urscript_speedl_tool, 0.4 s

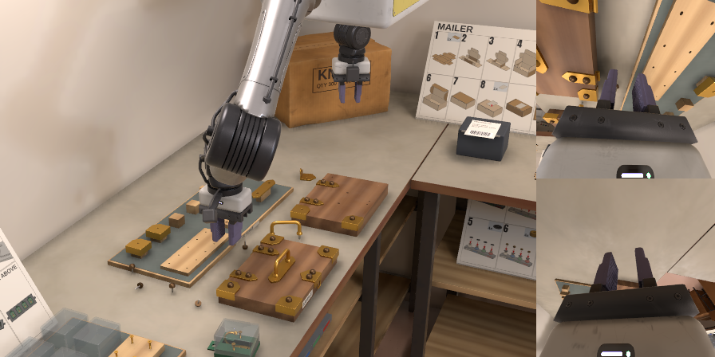R 214 701 1992, 0 100 0, 100 0 5, 30. L -91 783 1388, 0 100 0, -91 0 42, 26. Base. Camera 1648, 0 43 90, 100 1 0

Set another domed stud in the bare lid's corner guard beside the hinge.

speedl(in_tool([0.000, 0.000, 0.000, 0.00, 0.00, 0.00]), a=5) # right
rq_move(174) # right
speedl(in_tool([0.220, 0.065, 0.014, 0.00, 0.00, 0.02]), a=5) # left
rq_move(183) # left
set_base([0.000, 0.000, 0.000])
